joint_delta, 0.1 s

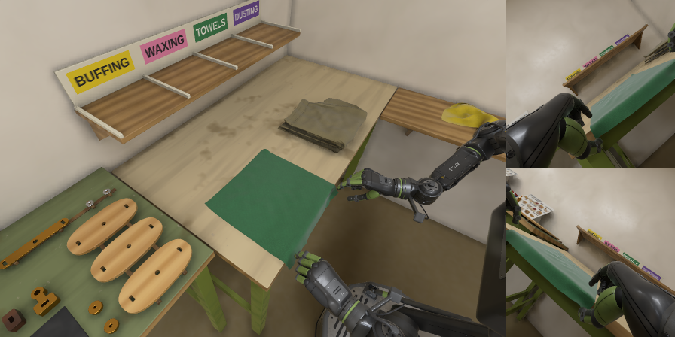R joints 20 59 -74 128 -57 -48 101, 398 -125 19, 65 27 -71, 66 26 70, 29, tips 15 17 124, 15 77 126, 6 44 75, -10 40 66, -22 39 60. L joints 44 63 -106 131 -57 -70 112, 385 170 19, 68 -16 -71, -70 16 -70, 28, tips 15 -17 124, 15 -77 126, 6 -43 74, -10 -40 66, -21 -39 60. Torso joints 379. Base. Camera 333 451 664, 42 -54 -73, -79 -62 0

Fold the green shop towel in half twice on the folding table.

R486489500471464506528501t500500500i500500500m500500499r500500500l500500500 L499485482471481495523499t500500500i500499500m500500500r500500500l500500500 T501 B500500500
